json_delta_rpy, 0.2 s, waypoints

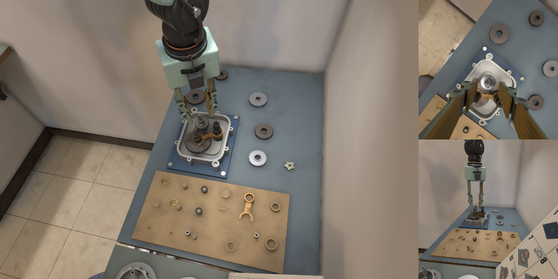R 658 -316 125, 5 2 -100, 50 -87 0, 50. Camera 213 -510 733, 50 20 -84, 23 -97 -10

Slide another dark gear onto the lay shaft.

{"arm": {"position": {"x": -0.1, "y": 0.0, "z": 16.0}, "rotation": {"roll": 0.1, "pitch": 0.2, "yaw": 0.0}}}
